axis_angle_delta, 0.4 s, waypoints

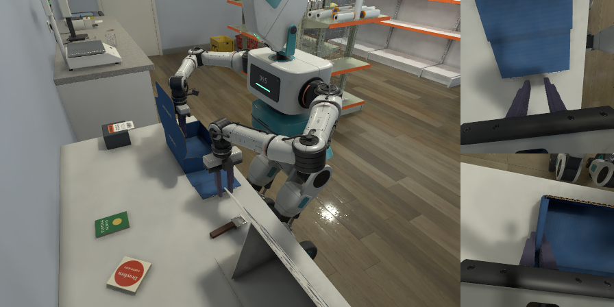R 409 -270 811, 1 -1 -100, 1 100 -1, 9. L 414 180 805, 0 7 -100, -100 0 0, 32. Base. Camera 748 871 1522, -38 -72 -58, -88 47 -1

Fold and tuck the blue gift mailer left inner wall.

right position: -0.2 0.3 -1.3; rotation: 0.29 0.49 0.82 0.8; gripper: 0.0
left position: 0.0 -0.3 -1.0; rotation: -0.78 -0.55 -0.29 0.1; gripper: 0.0
base: 0.0 0.0 0.0
